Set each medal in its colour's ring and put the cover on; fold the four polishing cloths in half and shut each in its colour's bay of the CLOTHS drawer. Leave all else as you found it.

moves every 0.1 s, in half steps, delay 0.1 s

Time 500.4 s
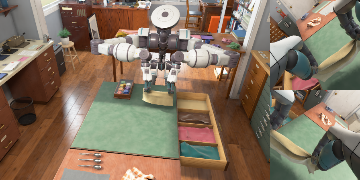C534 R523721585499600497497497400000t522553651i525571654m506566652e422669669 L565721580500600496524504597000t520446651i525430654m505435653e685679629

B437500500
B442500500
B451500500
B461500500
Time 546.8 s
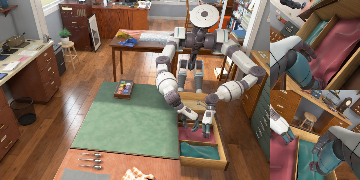C534 R591750510509599495587490452025t521536653i530581654m506581654e556694633 L633787535513597477542516589069t521487653i530397655m506397654e740710616

Lt502501500
hold
hold
L504508499
L507506495t502501500
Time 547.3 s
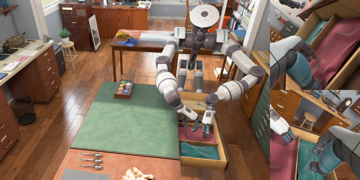C534 R591750510509599495587490452025t521536653i530581654m506581654e556694633 L633787535513597478542515590070t520487653i530397655m506397654e740710616

L511506494t502501500
L513506495
L516506496
L518506496
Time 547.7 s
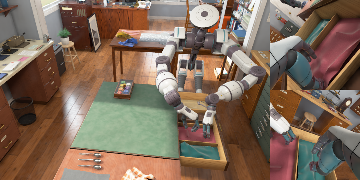C534 R591750510509599495587490452025t521536653i530581654m506581654e556694633 L634787534513597478542515590070t523487653i530397655m506397654e741710617

L518506496t499501500
L516506498t498501500
L515506499
L510506498t497502500
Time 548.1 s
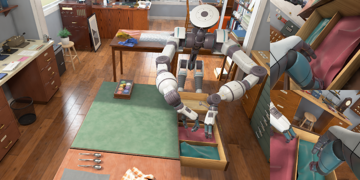C534 R591750510509599495587490452025t521536653i530581654m506581654e556694633 L637787534513597478542515590069t523487653i530397655m506397654e743710617

L507506497
hold
hold
Lt498502500
